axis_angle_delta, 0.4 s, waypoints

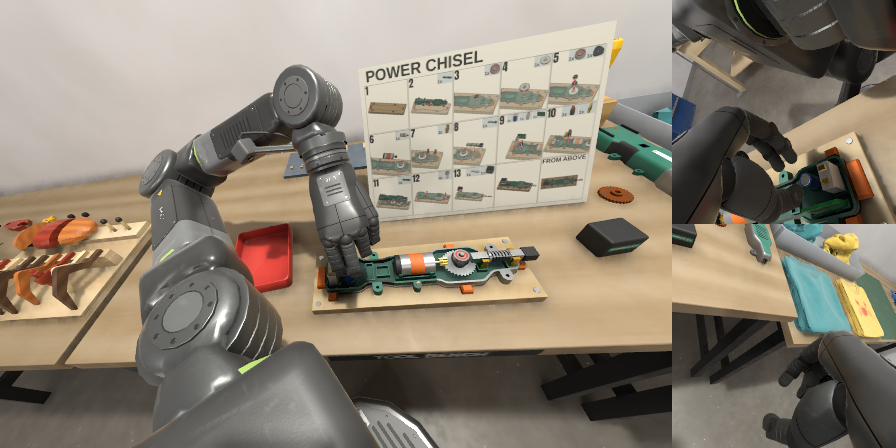R 431 -274 154, 2 -9 -100, 98 20 0, 18, tips 15 24 124, 15 70 125, 6 43 74, -10 41 66, -22 39 59. L 239 257 87, 4 -6 -100, 44 90 -3, 20, tips 15 -29 125, 24 -64 125, 6 -65 125, -10 -40 66, -21 -39 59. Base. Head 54 39. Camera 143 70 376, 31 63 -71, 80 -58 -17

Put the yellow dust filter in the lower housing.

right position: 0.0 0.0 0.0; gripper: 1.7; thumb: -0.1 0.0 0.0; index: 0.0 0.0 0.0; middle: 0.0 0.1 0.0; ring: 0.0 0.0 -0.1; little: 0.0 0.0 -0.1
left position: 0.0 0.0 0.5; rotation: -0.04 0.99 -0.12 0.1; gripper: 2.1; thumb: 0.0 0.1 0.0; index: 0.0 -0.2 0.0; middle: 0.0 0.0 0.0; ring: 0.0 0.0 0.0; little: 0.0 0.0 -0.1
base: 0.0 0.0 0.0
